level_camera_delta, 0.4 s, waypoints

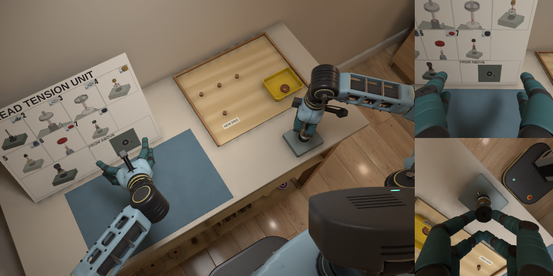R 278 964 484, -1 100 -1, -28 -1 -96, 20, tips 18 -18 130, 19 18 131, -19 3 127, -19 -7 127. L -220 912 360, -42 57 71, 86 0 51, 112, tips 19 66 131, 19 -66 131, -19 -66 131, -19 66 131. Base. Camera 1062, 0 91 42, 100 0 0

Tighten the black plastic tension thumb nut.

R502499501500510500485t501525488i497461475m500475483r500525483 L500500500
